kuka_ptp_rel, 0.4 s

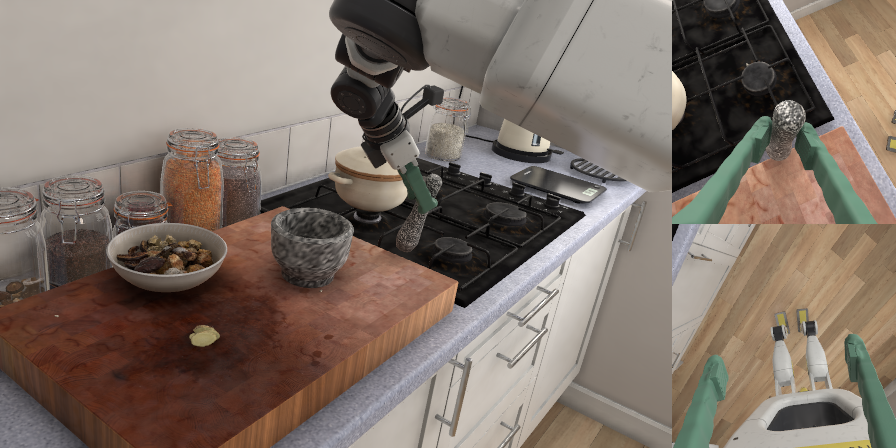R joints 170 1 -90 95 -84 55 -172, 356 20 461, 0 0 -100, 0 -100 0, 124. L joints -33 122 37 84 -30 39 51, 653 442 181, 30 -54 -78, -95 -24 -20, 26. Torso joints 495. Camera -335 744 571, 90 -15 -41, -12 -99 11

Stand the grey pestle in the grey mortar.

R: PTP_REL {A1 -0.01, A2 -0.13, A3 -0.15, A4 -0.21, A5 -0.01, A6 0.02, A7 -0.17}
L: PTP_REL {A1 5.38, A2 -4.44, A3 2.41, A4 -7.40, A5 -4.98, A6 11.50, A7 10.98}
L: GRIP(0.0)
